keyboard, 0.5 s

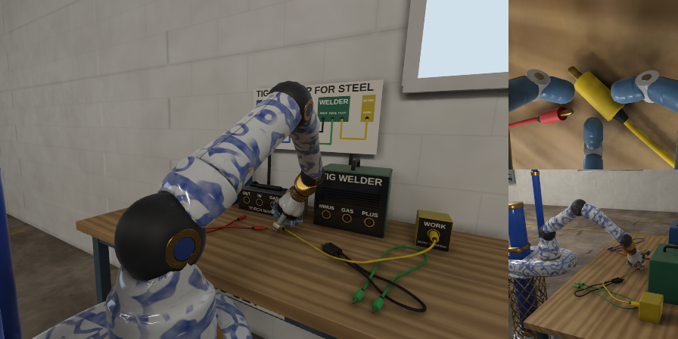R 99 333 888, -34 82 46, 46 57 -68, 35, tips 0 -26 132, 22 12 133, -22 13 132. Base. Camera 1216, 0 15 99, 100 -2 0

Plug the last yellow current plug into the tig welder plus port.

> f15 s1 thumb 0 1 2
